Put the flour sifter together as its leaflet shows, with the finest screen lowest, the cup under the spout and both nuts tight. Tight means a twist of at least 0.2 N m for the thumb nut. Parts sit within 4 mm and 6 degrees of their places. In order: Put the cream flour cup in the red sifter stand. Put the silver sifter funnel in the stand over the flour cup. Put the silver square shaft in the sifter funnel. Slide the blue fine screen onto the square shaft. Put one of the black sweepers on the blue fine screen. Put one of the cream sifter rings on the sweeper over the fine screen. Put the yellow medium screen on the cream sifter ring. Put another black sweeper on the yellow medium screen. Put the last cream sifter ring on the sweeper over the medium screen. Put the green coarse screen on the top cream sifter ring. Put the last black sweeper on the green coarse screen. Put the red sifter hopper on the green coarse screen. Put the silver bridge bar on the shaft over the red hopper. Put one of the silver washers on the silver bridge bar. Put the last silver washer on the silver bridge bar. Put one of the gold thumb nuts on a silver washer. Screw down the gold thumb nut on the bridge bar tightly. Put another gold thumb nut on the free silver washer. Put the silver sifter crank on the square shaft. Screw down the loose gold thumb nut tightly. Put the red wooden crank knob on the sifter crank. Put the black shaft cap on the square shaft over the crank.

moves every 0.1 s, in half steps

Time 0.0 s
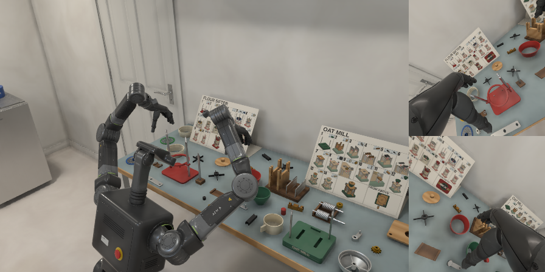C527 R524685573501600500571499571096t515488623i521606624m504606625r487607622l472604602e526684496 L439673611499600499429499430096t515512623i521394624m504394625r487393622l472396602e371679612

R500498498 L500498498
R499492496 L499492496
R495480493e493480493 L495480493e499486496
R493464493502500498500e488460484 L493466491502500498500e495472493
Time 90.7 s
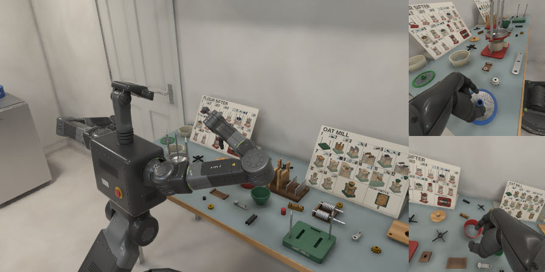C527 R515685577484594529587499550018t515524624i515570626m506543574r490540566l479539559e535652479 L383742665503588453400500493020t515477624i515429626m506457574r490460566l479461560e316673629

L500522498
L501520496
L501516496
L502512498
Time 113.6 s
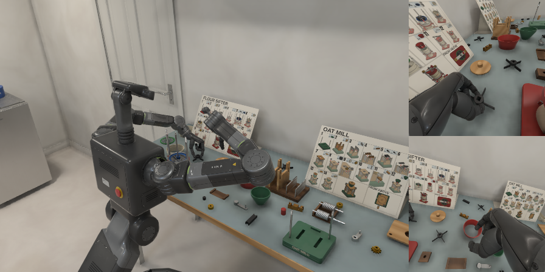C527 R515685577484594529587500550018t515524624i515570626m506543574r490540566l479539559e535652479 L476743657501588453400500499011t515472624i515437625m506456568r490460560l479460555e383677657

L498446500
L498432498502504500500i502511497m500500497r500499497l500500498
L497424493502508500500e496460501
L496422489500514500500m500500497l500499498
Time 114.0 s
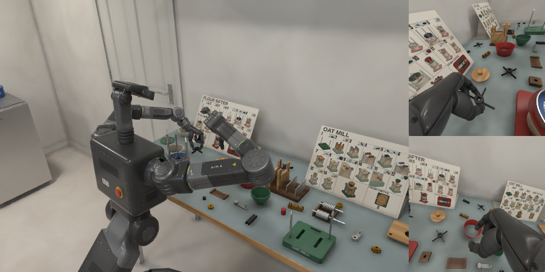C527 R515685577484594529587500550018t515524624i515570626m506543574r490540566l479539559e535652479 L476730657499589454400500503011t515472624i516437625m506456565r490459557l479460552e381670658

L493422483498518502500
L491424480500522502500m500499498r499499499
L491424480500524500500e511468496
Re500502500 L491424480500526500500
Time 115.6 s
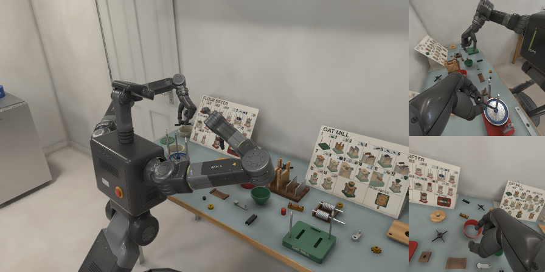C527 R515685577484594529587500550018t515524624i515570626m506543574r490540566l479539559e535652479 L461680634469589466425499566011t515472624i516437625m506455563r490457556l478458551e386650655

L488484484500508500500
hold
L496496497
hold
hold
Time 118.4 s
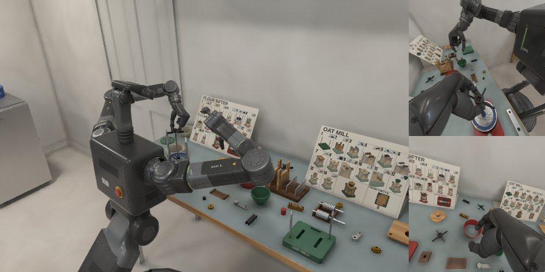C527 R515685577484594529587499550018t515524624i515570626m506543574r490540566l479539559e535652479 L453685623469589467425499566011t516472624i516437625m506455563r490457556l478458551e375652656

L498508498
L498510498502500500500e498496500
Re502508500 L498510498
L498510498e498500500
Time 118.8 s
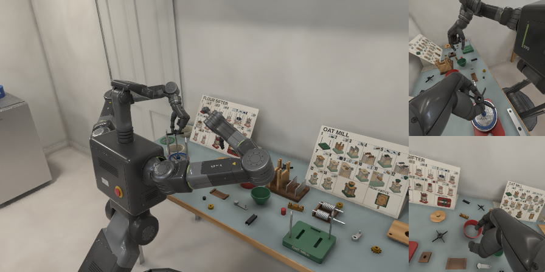C527 R515686577484594529587500550018t515524624i515570626m506543574r490540566l479539559e535651479 L453688623469589468425498566011t516472624i516437625m506455563r490457556l478458551e375652656

L496514499
L498504500
L498514500
L498512500
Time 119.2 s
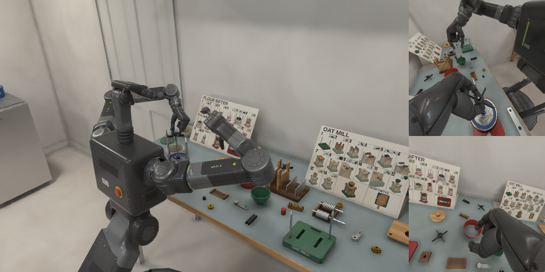C527 R515685577484594529587499550018t515524624i515570626m506543574r490540566l479539559e535652479 L453690623469589468425498566011t516472624i516437625m506455563r490457556l478458551e375653656

L498512500
L498510498
L498508498
L498506498
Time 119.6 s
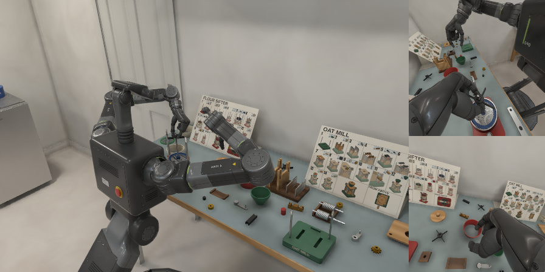C527 R515685577484594529587499550018t515524624i515570626m506543574r490540566l479539559e535652479 L453693623469589468425498566011t516472624i516437625m506455563r490457556l478458551e374654656

L498504500
hold
hold
L498498498
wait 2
L498504498
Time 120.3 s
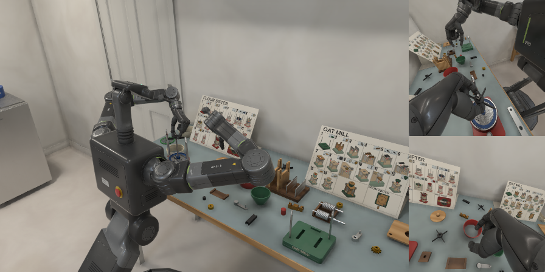C527 R515685577484594529587499550018t515524624i515570626m506543574r490540566l479539559e535652479 L453694623469589468425498566011t516472624i516437625m506455563r490457556l478458551e374654656

L498510500
L498516500
L498524500
L498532498
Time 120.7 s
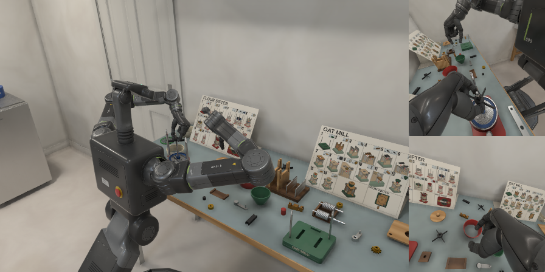C527 R515685577484594529587499550018t515524624i515570626m506543574r490540566l479539559e535652479 L453698623469589467425498566011t516472624i516437625m506455563r490457556l478458551e374656656

L500536500e500508502
L500536500
L500534498
L498536498
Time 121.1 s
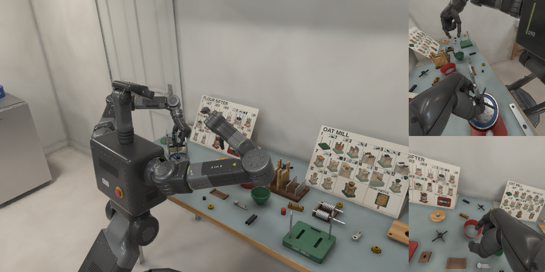C527 R515685577484594529587500550018t515524624i515570626m506543574r490540566l479539559e535652479 L453706623469589468425498566011t516472624i516437625m506455563r490457556l478458551e375658657

L498536498
L498538500
L498538500
L498536500
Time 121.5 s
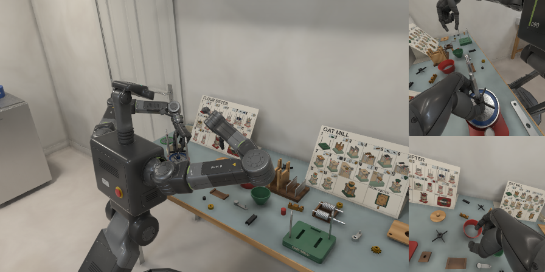C527 R515685577484594529587499550018t515524624i515570626m506543574r490540566l479539559e535652479 L453714623469589467425498566011t516472624i516437625m506455563r490457556l478458551e375662657

L498532498e502508500
L498528498
L498522498
L498516500
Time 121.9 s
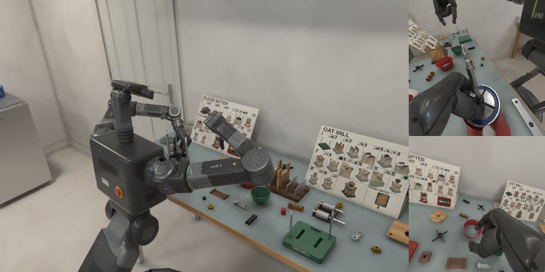C527 R515685577484594529587499550018t515524624i515570626m506543574r490540566l479539559e535652479 L453720623469589467425498566011t516472624i516437625m506455563r490457556l478458551e375664657

L500508500
hold
hold
hold
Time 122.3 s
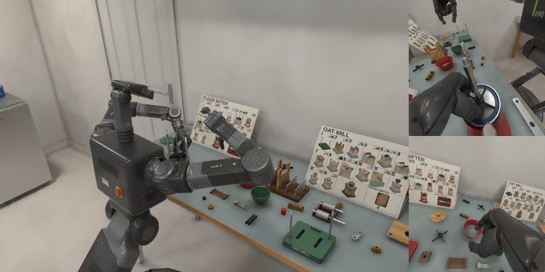C527 R515685577484594529587499550018t515524624i515570626m506543574r490540566l479539559e535652479 L453721623469589467425498566011t516472624i516437625m506455563r490457556l478458551e376665658

hold
Lt500494499i501506499
Lt499500500i500501500
Lt500501500i500499500
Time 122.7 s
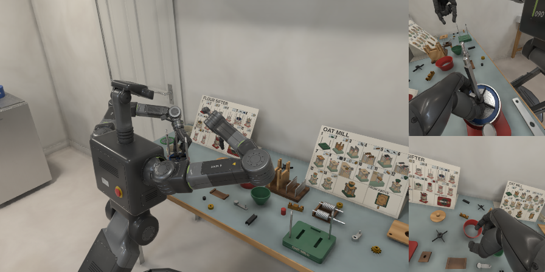C527 R515685577484594529587499550018t515524624i515570626m506543574r490540566l479539559e535652479 L453721623469589468425498566013t516473625i516437626m506455563r490457556l478458551e376665658

Lt500501500i500498500
Lt500502500i500498500
Lt500503500i500497500
Lt500507500i500492500m500501504r500500503l501502502
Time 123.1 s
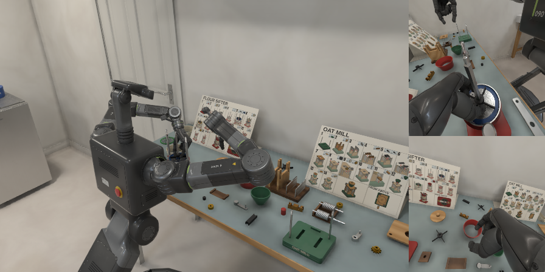C527 R515685577484594529587499550018t515524624i515570626m506543574r490540566l479539559e535652479 L453721623469589468425498566017t516476625i516434626m506455563r490457556l478458551e376665658

Lt499505500m500501506r500501504l501503503
Lt499503500i499494500r500502507l501502506
Lm500500506l500501504
Lm500500506r500500504
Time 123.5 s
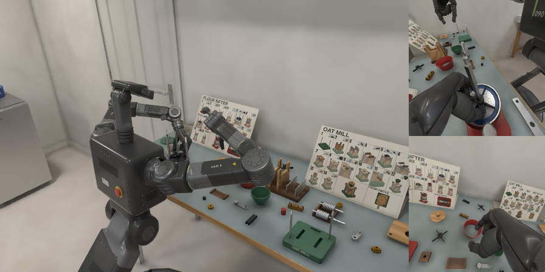C527 R515685577484594529587499550018t515524624i515570626m506543574r490540566l479539559e535652479 L453721623469589468425498566024t515480625i515426626m506456570r490459563l479461557e376665658

Lr500500502l500500502
Lr500500502
Lm500500501
Lr500500502l500500502
Lr500501501
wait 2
L500488500
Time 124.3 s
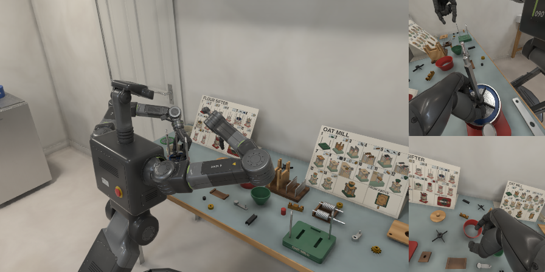C527 R515685577484594529587499550018t515524624i515570626m506543574r490540566l479539559e535652479 L453721623469589468425498566024t515480625i515426626m506456574r490460566l478461560e376665658

L504478503
L509470509
L515468519
L527474533
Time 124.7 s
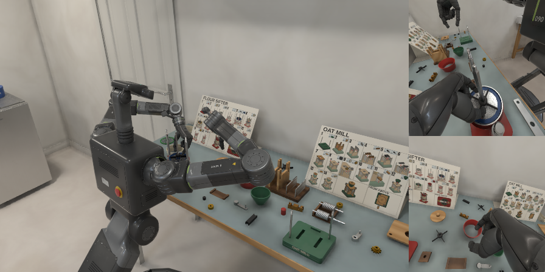C527 R515685577484594529587499550018t515524624i515570626m506543574r490540566l479539559e535652479 L455716626469590468425498566024t515480625i515426626m506456574r490460566l478461560e377663657

L538486544e541494498
L542494551
L540494553500498500500
L532496556500494498500
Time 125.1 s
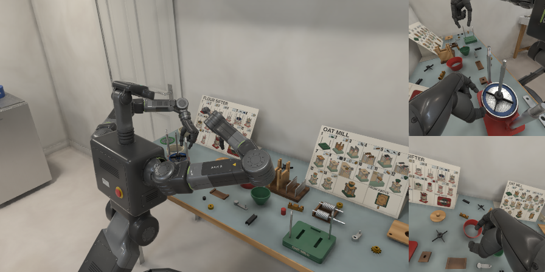C527 R515685577484594529587500550018t515524624i515570626m506543574r490540566l479539559e535652479 L463714636469589467424498565024t515480625i515426626m506456574r490460566l478461560e386663657

L518504555500488498500e519502497
L501512557500478500500
L487516557500468500500
L479522555500464500500
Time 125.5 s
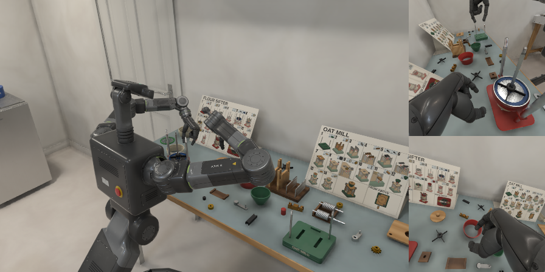C527 R515685577484594529587499550018t515524624i515570626m506543574r490540566l479539559e535652479 L465716648475589463415499553024t515480625i515426626m506456574r490460566l478461560e386665657

L479518555498464498500
L479518555498464498500
L479518555500464500500
L481518554500466500500e465502501
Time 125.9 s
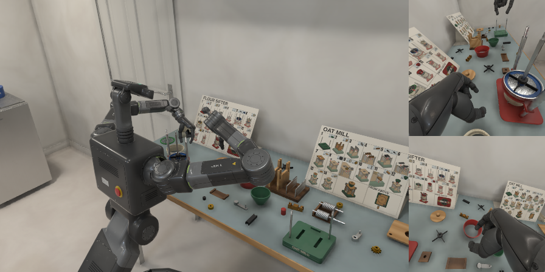C527 R515685577484594529587499550018t515524624i515570626m506543574r490540566l479539559e535652479 L461720659486589456405500530024t515480625i515426626m506456574r490460566l478461560e376667658

L481518556500466500500
L479522553498474500500
L480524548500484500500
L482528538500492500500
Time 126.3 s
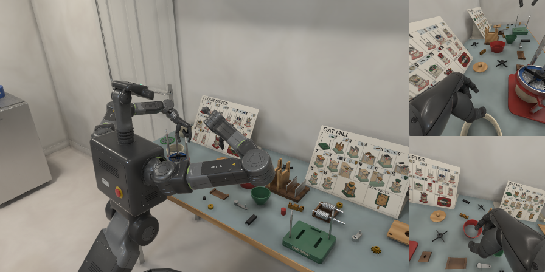C527 R515685577484594529587499550018t515524624i515570626m506543574r490540566l479539559e535652479 L457725670494588454401500511024t515480625i515426626m506456574r490460566l478461560e372669658

L485522530
L489516519
L492510511
hold
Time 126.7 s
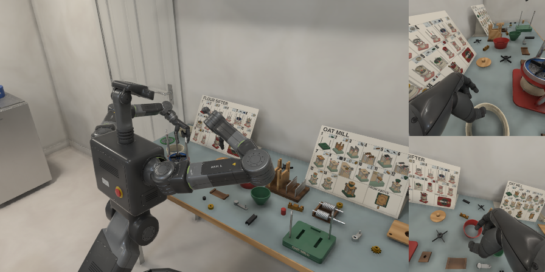C527 R515685577484594529587499550018t515524624i515570626m506543574r490540566l479539559e535652479 L455730675495588454401500510024t515480625i515426626m506456574r490460566l478461560e373672658

hold
hold
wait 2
L500496500
hold
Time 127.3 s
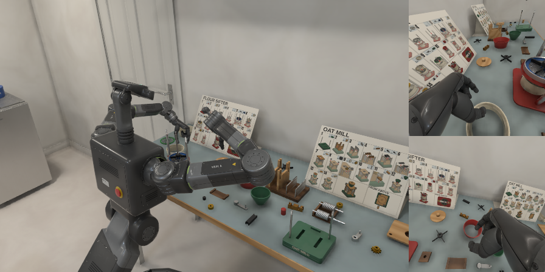C527 R515685577484594529587499550018t515524624i515570626m506543574r490540566l479539559e535652479 L455730676495588454401500510024t515480625i515426626m506456574r490460566l478461560e373672658

hold
L500498498
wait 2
Lt500501500i500499500m500500501
Lt500507501i501491501m499499510
Lt500519501i502480501m498487534
Lt500527500i505476500m498459548
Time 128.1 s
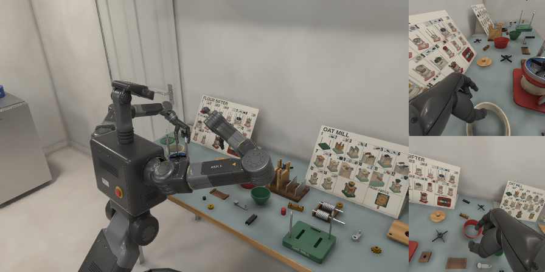C527 R515685577484594529587499550018t515524624i515570626m506543574r490540566l479539559e535652479 L455730676495588454401500510036t515487626i516417627m506456586r490460566l478461560e373672658

Lt500525497i506481498m500446540
Lt500516497i507487497m502451518
Lm502472502
Lm501487499
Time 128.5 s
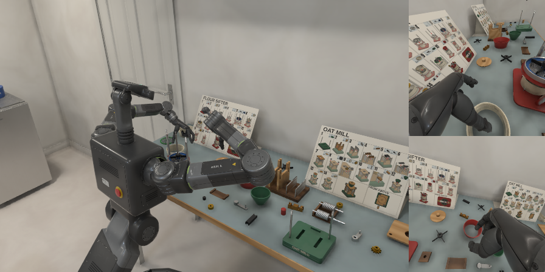C527 R515685577484594529587499550018t515524624i515570626m506543574r490540566l479539559e535652479 L455730676495588454401500510096t515512623i523399626m506399626r490460566l478461560e373672658

hold
Lm500498500
hold
hold
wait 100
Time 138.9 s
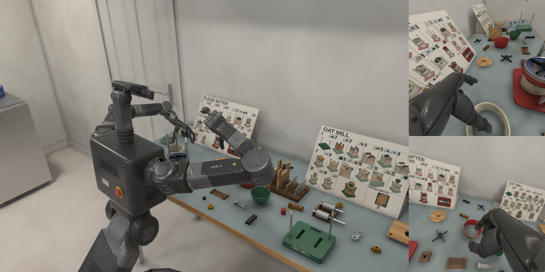C527 R515685577484594529587499550018t515524624i515570626m506543574r490540566l479539559e535652479 L455730676495588454401500510096t515512623i524396625m506394625r490460566l478461560e373672658

L498502498t500495501i500501500m500501500
L498506498t500488502i500506501m500507500
L500512498t500484501i500511500m500512500
L500516498t500486500m500512500
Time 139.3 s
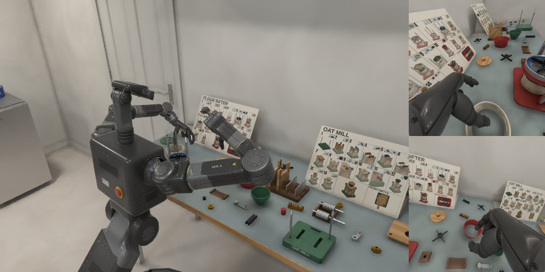C527 R515685577484594529587499550018t515524624i515570626m506543574r490540566l479539559e535652479 L455732675495588454401500510080t515499625i524406627m506402625r490460566l478461560e374673658

L500520498t500489500m500512500
L500524500t500489500i500505499m500512500
L502524498t500486500i500511500m500512500
L500524498t500486500i500512500m500512500
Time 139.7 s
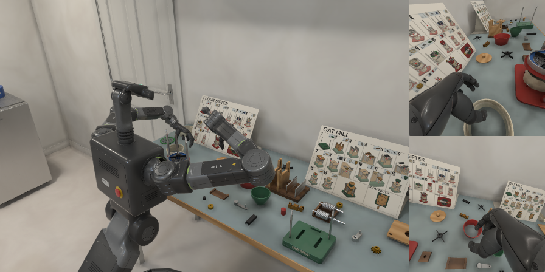C527 R515685577484594529587499550018t515524624i515570626m506543574r490540566l479539559e535652479 L455737676495588454401500510053t515484624i524415625m506417625r490460566l478461560e375675658

L500524498t500489500i500512500m500512500
L500524498t500497500i500512500m500512500
L500520498t500499500i500510500m500505500
L500514500t500498500i500505500m500504500
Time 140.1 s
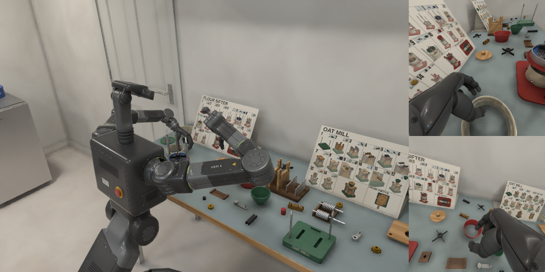C527 R515685577484594529587499550018t515524624i515570626m506543574r490540566l479539559e535652479 L456742676495588454401500510034t515478624i524429625m506429625r490460566l478461560e376678657

L500510498t500499500i500501500
L500506498t500494499i500502500m500504499r500499499l500500498
Lt500499500i500501500m500501500r500499500l501500500
Lt500495499i500503499m500502499r500500499l501500499
Lt500501500i501500500m500499500r500500501l500500501
Li500499500
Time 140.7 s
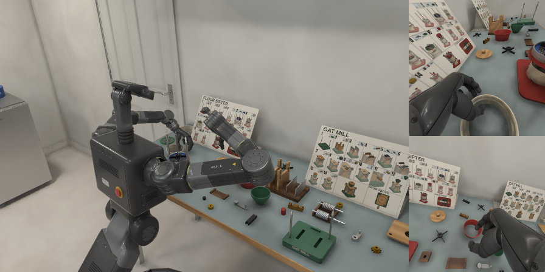C527 R515685577484594529587499550018t515524624i515570626m506543574r490540566l479539559e535652479 L456744676495588454401500510028t515474624i524431625m506431625r490460566l479461559e377679657

Li500499501
Lt500497500i500504500m500504500
Li500505500
Li500506500
Lt500497500i500505500m500504500
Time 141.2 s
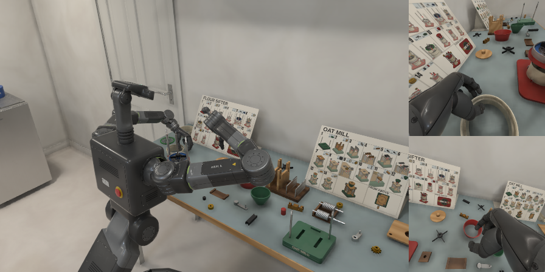C527 R515685577484594529587499550018t515524624i515570626m506543574r490540566l479539559e535652479 L456744676495588454401500510022t515472624i524435625m506435625r490460566l478461560e377679657

Li500505500m500504501
Lt500497501i500506500
Lt500497500i500505500m500504500
Lt500496500i500506500m500506500
